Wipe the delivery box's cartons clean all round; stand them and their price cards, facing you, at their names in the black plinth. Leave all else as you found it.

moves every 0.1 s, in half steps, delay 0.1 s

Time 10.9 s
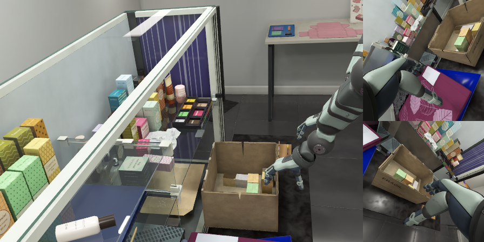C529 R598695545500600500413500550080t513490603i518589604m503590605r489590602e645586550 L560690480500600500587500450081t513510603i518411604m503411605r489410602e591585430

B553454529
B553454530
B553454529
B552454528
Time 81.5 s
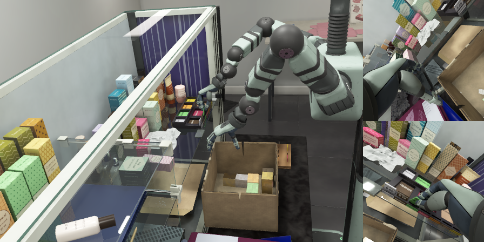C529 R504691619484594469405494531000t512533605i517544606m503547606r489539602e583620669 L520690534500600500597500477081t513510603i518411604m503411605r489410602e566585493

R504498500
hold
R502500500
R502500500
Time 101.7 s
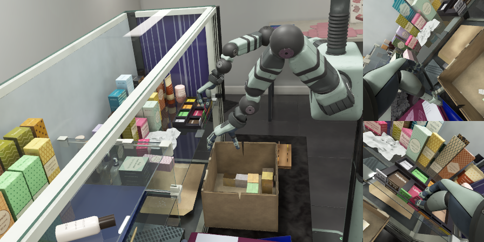C529 R505693627498596472402505521000t513533605i519544606m503544605r489538602e585632674 L520690534500600500597501477081t513510603i518411604m503411605r489410602e565585493

hold
hold
hold
hold
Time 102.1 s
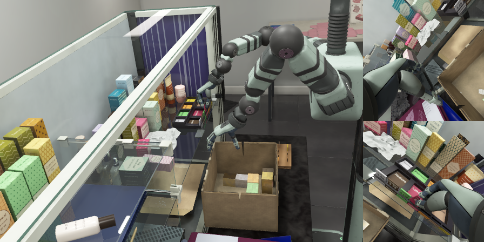C529 R505693628499596472402505521000t513533604i519544606m503544605r489538602e585632674 L520690535500600500597500477081t513510603i518411604m503411605r489410602e565585493

hold
hold
hold
R500500500
R498500500
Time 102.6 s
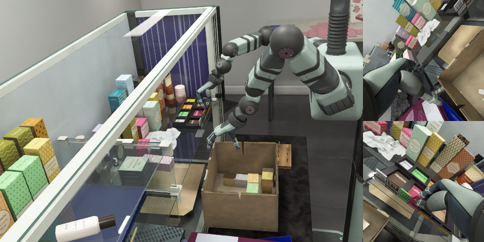C529 R504693628499596472402505521000t513533604i519544606m503544605r489538602e585632674 L520690535500600500597500477081t513510603i518411604m503411605r489410602e566585493

R500500500
R500502500
hold
R500500500
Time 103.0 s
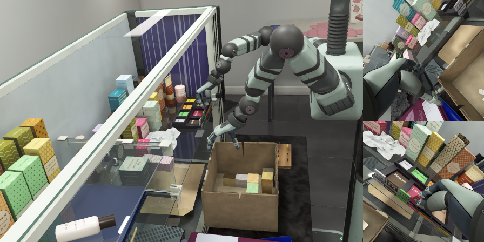C529 R504693628499596472402505521000t513533604i519544606m503544605r489538602e584632674 L520690535500600500597500477081t513510603i518411604m503411605r489410602e566585493

hold
R500500500
R498500500
hold
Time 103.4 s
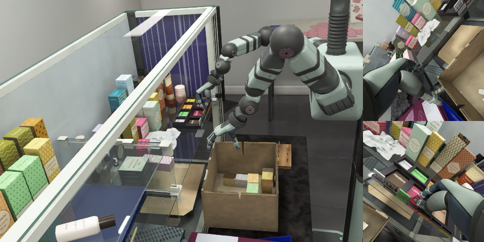C529 R503693628499596472402505521000t513533604i519544606m503544605r489538602e584632674 L520690535500600500597500477081t513510603i518411604m503411605r489410602e565585493

R500500500
R500502500
R500502500
hold
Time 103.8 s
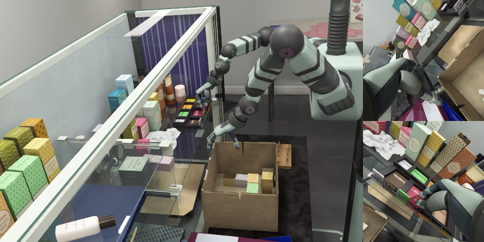C529 R503694628499596472402505521000t514533604i519544606m503544605r489538602e584632673 L520690535500600500597500477081t513510603i518411604m503411605r489410602e565585493

hold
hold
R504498498500502504500
R506500498501504508500
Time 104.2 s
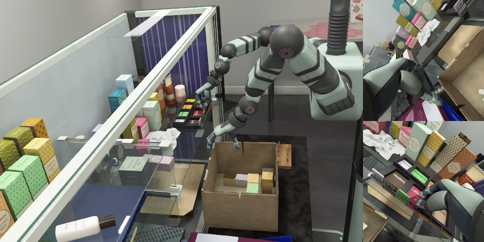C529 R503694628498596472402504522000t514533604i519544606m503544605r489538602e584633674 L520690535500600500597500477081t513510603i518411604m503411605r489410602e565585493

R510500499501504512500t500510497i498491497
R512500501501502514500
R510500505501502510500
R509500507503502508500
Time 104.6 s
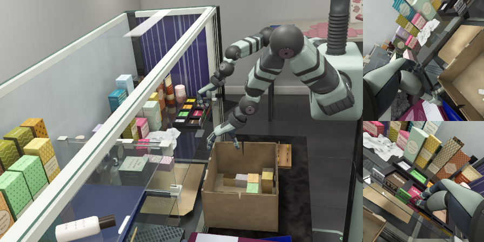C529 R504694628489596473403496524000t513532605i518543606m503544605r489538602e587634677 L520690535500600500597500477081t513510603i518411604m503411605r489410602e566585493

R506500504
R504500502500500502500i499494498
hold
hold
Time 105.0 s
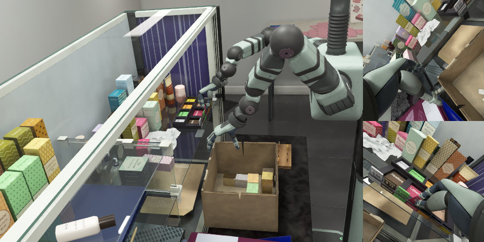C529 R505694629487596474403493524000t513532605i517543606m503544605r489538602e588634678 L520690534500600500597500477081t513510603i518411604m503411605r489410602e565585493

hold
R504500500504500500500
R504500500510498499500
R502500496514498499500
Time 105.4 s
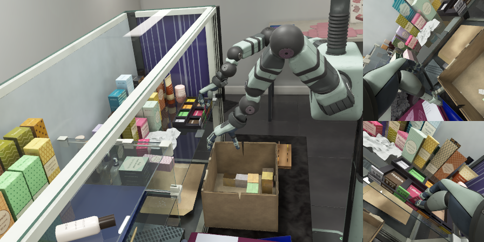C529 R505695629487596477403493523000t513532605i517543606m503544605r489538602e588634677 L520690535500600500597500477081t513510603i518411604m503411605r489410602e565585493

R501500492520498497500
R501502492522498496500
R501502490522500496500
R501502492516502497500
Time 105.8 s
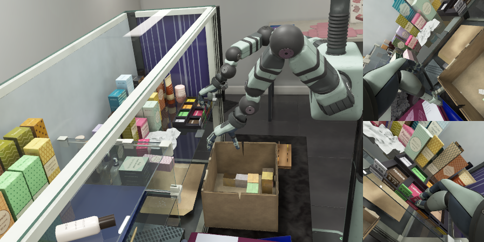C529 R505695628490599492403492521000t513532605i517543606m503544605r489538602e582630671 L520690534500600500597500477081t513510603i518411604m503411605r489410602e565585493

R502504494510502497500
R502506496
R502504498
R502504500500502500500
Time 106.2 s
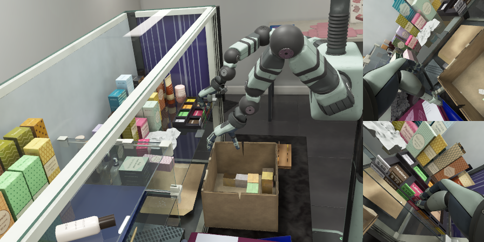C529 R505696627491600497403492522000t512532605i517543606m503544605r489538602e579630669 L520690534500600500597500477081t513510603i518411604m503411605r489410602e565585493

Rt500511496m500498500
hold
hold
Rt500508498i500495499
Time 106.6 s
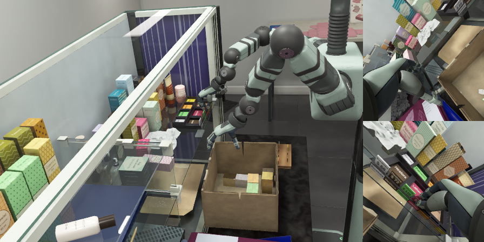C529 R504696627491600497403492523000t512533605i517543606m503544606r489538602e579630668 L520690534500600500597501477081t513510603i518411604m503411605r489410602e565585493

Rt500502500i500499500m500499500
Rt500499500i500501500m500500499
Rm500501500r500501500
Rt500500499i500502500m500502499r500502500
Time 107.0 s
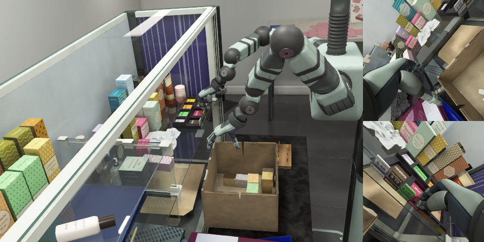C529 R504697627491600497403492523001t512530605i517543606m503544605r489538602e579630668 L520690534500600500597500477081t513510603i518411604m503411605r489410602e565585493

Rt500500499m500502500
Rt500497500i499506501m500504500r500504500
Rt501494499i499513500m500507500r500506499
Rt501492499i500516498m500508500r499517502
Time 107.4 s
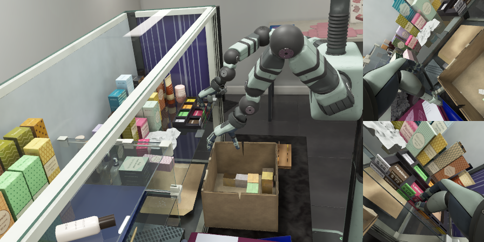C529 R505697627491600497403492523008t512527605i516547607m503549605r489542602e579630668 L520690534500600500597500477081t513510603i518411604m503411605r489410602e566585493

Rt501496500i501512499r500513501
Rt500499500i501503499r500508500
Rr501502499
R502496500i501497500
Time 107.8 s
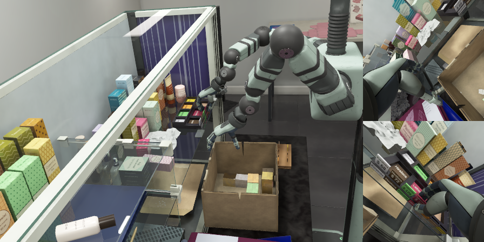C529 R505697627491600497403492523019t512524604i517556605m503554605r489554602e579630668 L520690534500600500597500477081t513510603i518411604m503411605r489410602e566585493

R504490500t500501500i501498500
R504482500
R508472497
R518466497e506488504
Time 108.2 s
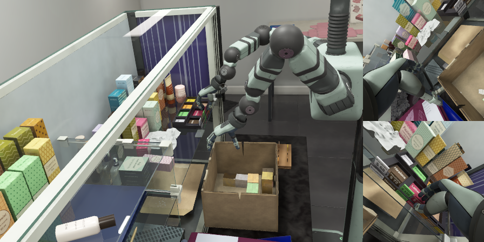C529 R505693627491600497403492523017t513524604i518554605m503554605r490555602e580628668 L520690535500600500597500477081t513510603i518411604m503411605r489410602e566585493

R537466491e513490511
R555468488
R573478487e521470513
R585494486e523454506
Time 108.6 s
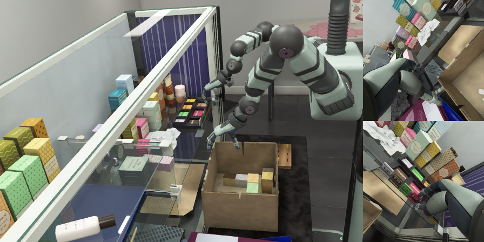C529 R516687625491600497403492523017t513525604i518554605m503554605r490555602e583623671 L520690535500600500597500477081t513510603i518411604m503411605r489410602e566585493

R582514494500500498500e521464507
R575534505500500496500
R563554515502500494500
R554570526502500494500
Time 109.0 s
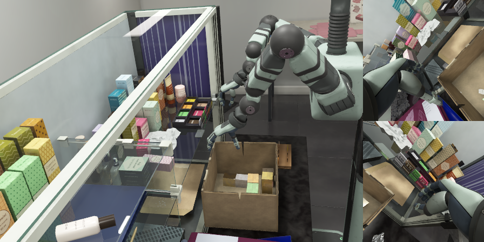C529 R533694625493600497403494523017t513525604i518554605m503554605r490555602e588621674 L520690534500600500597501477081t513510603i518411604m503411605r489410602e565585493

R550580530502500494500
R548582531502500496500
R550582530502498496500e531562536
R550580528502498496500e539562535
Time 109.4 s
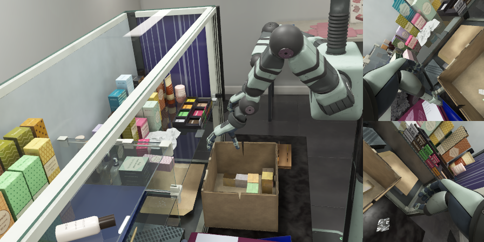C529 R543713632497600498403497522017t513525604i518554605m503554605r490555602e593632681 L520690535500600500597500477081t513510603i518411604m503411605r489410602e565585493

R554578522502500496500e540560529
R557574514504500496500e536558523
R562570501e536552519
R564562491502500498500e531548514
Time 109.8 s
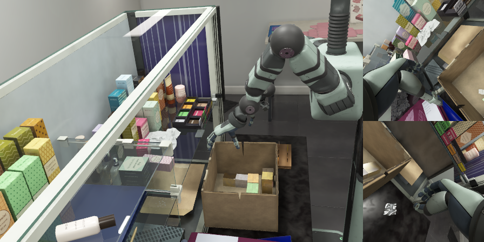C529 R556730635500600500402500522017t513525604i518554605m503554605r490555602e602645686 L520690535500600500597500477081t513510603i518411604m503411605r489410602e565585493

R555544486e525536508
R543530485
R537526483
R535524483
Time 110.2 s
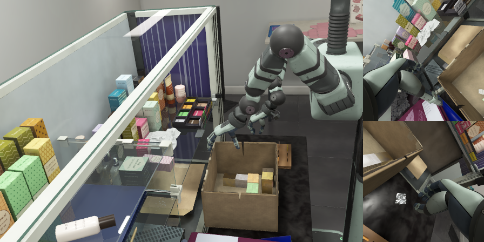C529 R566738632501600501402501522017t513525604i518554605m503554605r490555602e606652687 L520690535500600500597501477081t513510603i518411604m503411605r489410602e565585493

R529520484
R521514488
R517512491e454498477
R517512491e431498463
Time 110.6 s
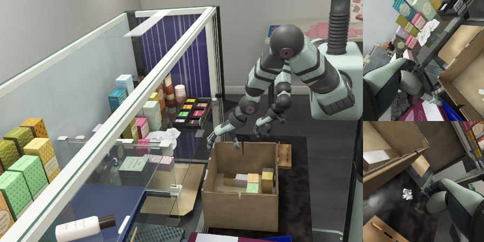C529 R571742630501600501402501522017t513525604i518554605m503554605r490555602e600653684 L520690535500600500597500477081t513510603i518411604m503411605r489410602e565585493

R518510493e416496446
R520510493502502500500e404502425
R520512495e401508401
R524514494e396520373
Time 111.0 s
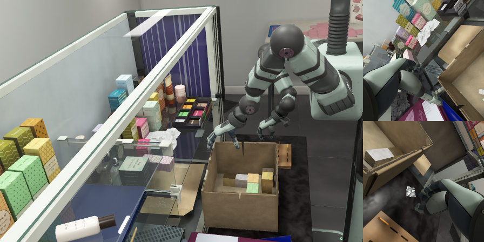C529 R575745628502600501402501522017t513525604i518554605m503554605r490555602e580653668 L520690535500600500597500477081t513510603i518411604m503411605r489410602e565585493

R520510495e406526340
R520512493502500502500e425534319
R521516490e458536333
R527520486e487532383
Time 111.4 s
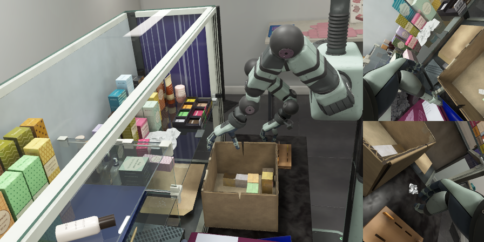C529 R579749627501600502402501522017t513525604i518554605m503554605r490555602e563660632 L520690534500600500597500477081t513510603i518411604m503411605r489410602e565585493

R531522488502502502500e501528434
R533526492e506528473
R533540492502500500500e514534523
R529550492502500498500e520540561
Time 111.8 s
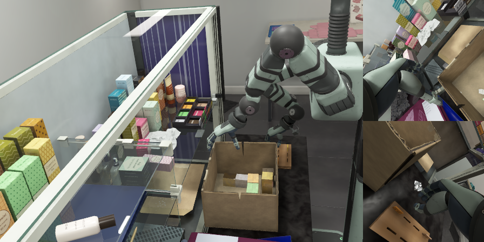C529 R585756624501600503403500523017t513525604i518554605m503554605r490555602e564667624 L520690534500600500597500477081t513510603i518411604m503411605r489410602e565585493

R520550497e526538576
R510542499502500500500
R504528502
R502516500502500500500
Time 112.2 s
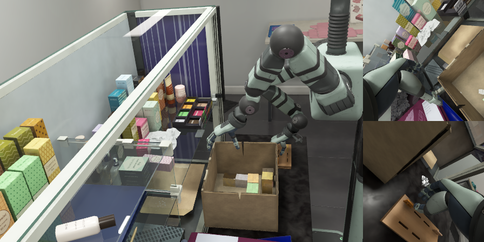C529 R588765624501600504403500523017t513525604i518554605m503554605r490555602e570674637 L520690535500600500597500477081t513510603i518411604m503411605r489410602e565585493

R502506500
hold
hold
R502500500
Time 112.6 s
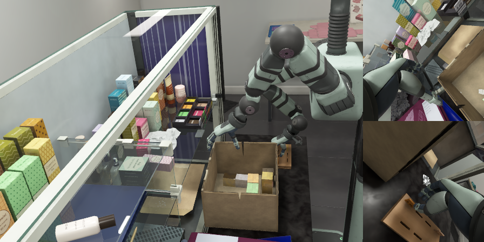C529 R587766624501600505403500523017t513525604i518554605m503554605r490555602e571675640 L520690534500600500597500477081t513510603i518411604m503411605r489410602e565585493

R506506498
R508516497
R508524497
R508528497
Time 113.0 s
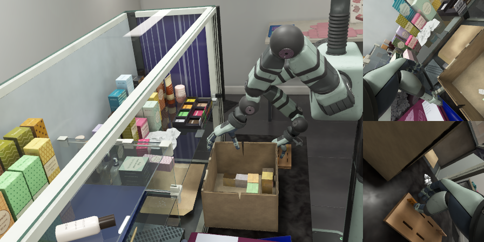C529 R588770623501600505403500523017t513525604i518554605m503554605r490555602e574678643 L520690534500600500597500477081t513510603i518411604m503411605r489410602e565585493

R504524500
R502516500
R502506500
hold
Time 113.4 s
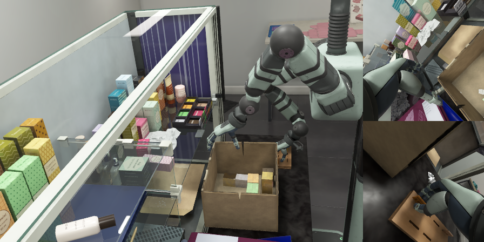C529 R588774623501600505403500523017t513525604i518554605m503554605r490555602e577680647 L520690535500600500597500477081t513510603i518411604m503411605r489410602e565585493

hold
Rt500502500i500498500m500496500r500496500
Rt500504500i500496500m500495500r500495500
Rm500495500r500495500
Rt500504500i500496500m500495500r500494500
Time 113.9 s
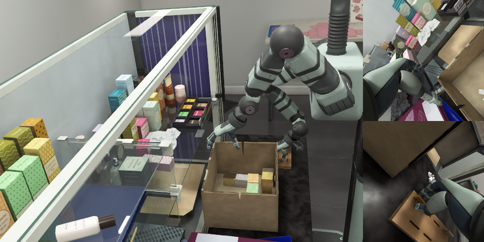C529 R588774623501600505403500523012t513527604i518552605m503551605r490551602e577680647 L520690534500600500597500477081t513510603i518411604m503411605r489410602e565585493

Rt500504500i500496500m500495500r500494500
Ri500496500m500494500r500494500
Rt500504500i500495500m500494500r500495500
Rt500504500i500495500m500500499
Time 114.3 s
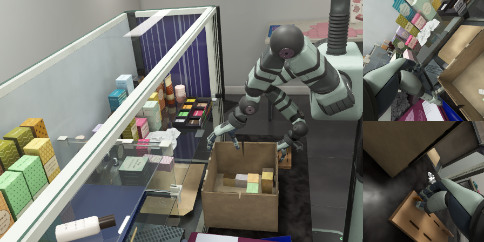C529 R588774623501600505403500523003t513531604i518547605m503545606r490544603e577680647 L520690534500600500597500477081t513510603i518411604m503411605r489410602e565585493

R504500500t500499500i500495500
Rt500503498i499499499m501496498r500496500
Rt501507497i499497498m501494499
Rt501509497
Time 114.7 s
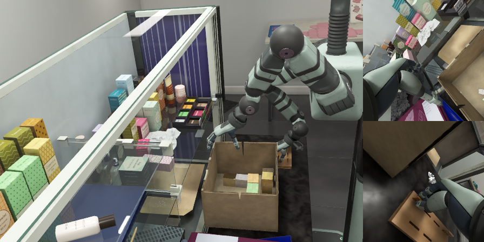C529 R588774623501600505403500523001t513531604i518544606m503544605r489541603e577680647 L520690534500600500597500477081t513510603i518411604m503411605r489410602e565585493

R502496500
R502492500
R498482502i500497499m500496498
R494472504
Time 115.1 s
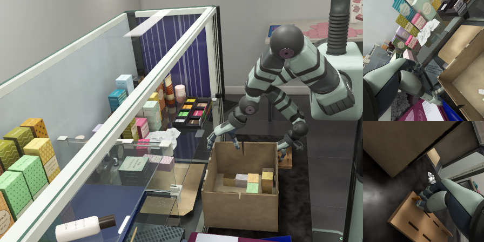C529 R588773623501600505403500523000t513532604i517544605m504544606r489539603e576679646 L520690535500600500597500477081t513510603i518411604m503411605r489410602e565585493

R484460507498498500500
R473448510
R461440517
R453436521498500500500
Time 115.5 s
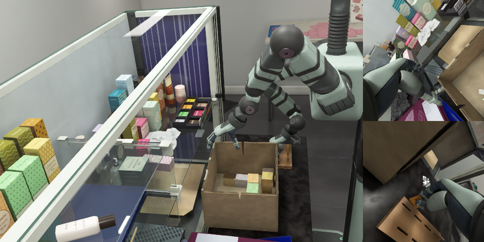C529 R583763625502600504402501522000t513533604i518545605m503544606r490539603e571667649 L520690534500600500597500477081t513510603i518411604m503411605r489410602e565585493

R451438522
R457446519496500502500e584432630
R461450515e592450604
R463454511496500500500t500506498m500496497e607474590
